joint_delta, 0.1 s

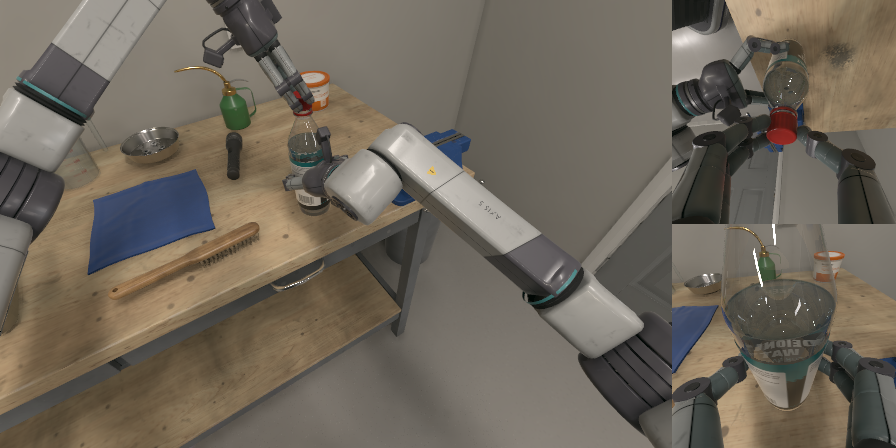R joints 72 5 -58 87 -152 57 -61, 664 214 995, 69 57 -46, 64 -77 0, 64, tips 0 -41 145, 12 41 147, -12 41 147. L joints 99 42 -54 70 -87 99 60, 670 222 1148, 20 -41 -89, 86 50 -4, 26, tips 0 21 145, 12 -22 146, -12 -22 146. Torso joints 194. Camera 188 24 1364, 67 21 -71, 25 -97 -5

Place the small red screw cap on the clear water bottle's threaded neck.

R500500500501500501500485t500525495i500480497m500481497 L499500499501499499501486t500496498i500503499m500504499
